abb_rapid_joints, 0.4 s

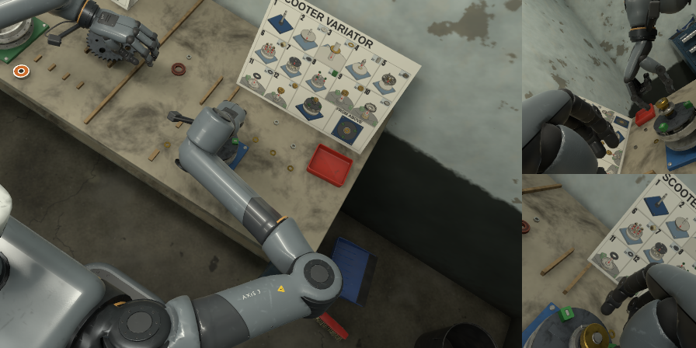R joints 66 56 -75 118 40 -72 80, 575 -62 141, 0 0 -100, 100 8 0, 33, tips 17 13 123, 27 80 125, 6 44 75, -13 40 67. L joints 38 69 -33 93 137 -53 -68, 599 190 185, 16 -51 -84, -25 81 -54, 31, tips 17 -23 123, 26 -70 124, 6 -71 125, -15 -71 121. Torso joints 666. Base. Camera 103 -277 1106, 41 7 -91, 52 -84 17
T_ROB_R: MoveAbsJ [65.5,56.2,-75.2,118.5,40.2,-71.6,80.2], vmax, fine, tool0;
T_ROB_R: g_MoveTo 32.6;
T_ROB_R: Set_thumb [17.0,13.0,123.5];
T_ROB_R: Set_index [26.6,80.2,125.2];
T_ROB_R: Set_middle [5.6,43.9,75.0];
T_ROB_R: Set_ring [-13.1,40.3,66.9];
T_ROB_L: MoveAbsJ [37.8,68.9,-33.1,92.9,136.8,-53.1,-67.5], vmax, fine, tool0;
T_ROB_L: g_MoveTo 31.2;
T_ROB_L: Set_thumb [16.8,-22.8,123.5];
T_ROB_L: Set_index [25.7,-70.4,124.4];
T_ROB_L: Set_middle [5.6,-70.6,124.8];
T_ROB_L: Set_ring [-14.7,-71.1,121.1];
Set_torso [665.5];
Set_base [0.0,0.0,0.0];

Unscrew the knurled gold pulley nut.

T_ROB_R: MoveAbsJ [64.4,55.6,-75.9,117.7,38.4,-70.8,80.5], vmax, fine, tool0;
T_ROB_R: g_MoveTo 32.9;
T_ROB_R: Set_thumb [17.1,12.7,123.5];
T_ROB_R: Set_index [26.4,80.7,124.9];
T_ROB_R: Set_middle [5.6,43.9,75.4];
T_ROB_R: Set_ring [-13.1,39.5,67.0];
T_ROB_L: g_MoveTo 30.7;
T_ROB_L: Set_thumb [16.7,-22.8,123.5];
T_ROB_L: Set_index [25.8,-69.8,124.3];
T_ROB_L: Set_middle [5.6,-70.4,124.8];
T_ROB_L: Set_ring [-15.1,-71.0,121.1];
Set_base [0.2,0.0,0.0];
